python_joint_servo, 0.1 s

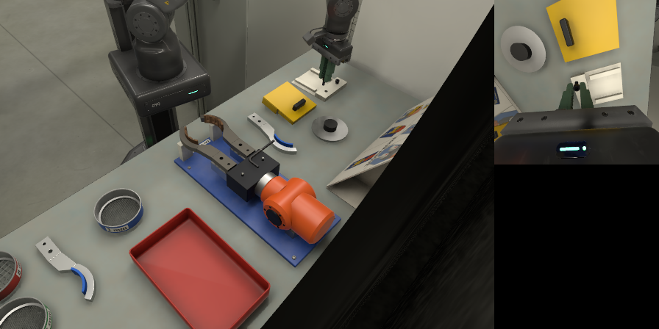R joints -55 43 82 0 55 -38, 414 390 91, 0 0 -100, -100 -5 0, 12. Torso joints 436. Base. Camera 1059 -277 723, -55 34 -76, 51 86 2
arm.servo_j([-0.957, 0.753, 1.438, -0.002, 0.952, -0.667])
arm.gripper.move(0.012)
torso.move(0.436)
base.move(0.000, 0.000, 0.000)

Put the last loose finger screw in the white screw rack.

arm.servo_j([-0.996, 0.801, 1.410, -0.001, 0.930, -0.555])
arm.gripper.move(0.009)
